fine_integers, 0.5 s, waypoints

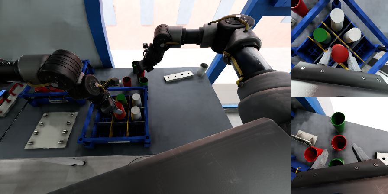R 654 -168 974, 51 14 -85, 26 -97 0, 76. L 418 30 981, 9 -33 -94, -97 -26 0, 46. Base. Head -17 54. Camera 120 -21 1448, 56 -17 -81, -29 -96 0
65396,-16802,97392,-29238,-3878,-8353,7619,41839,2959,98053,23033,-17656,4115,4648,0,0,0,-2988,9487

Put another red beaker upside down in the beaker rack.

67421,-16267,93551,-29236,-3866,-8400,7619,41836,3161,94772,22852,-17642,4059,3687,-3,2,-2,-2993,9486
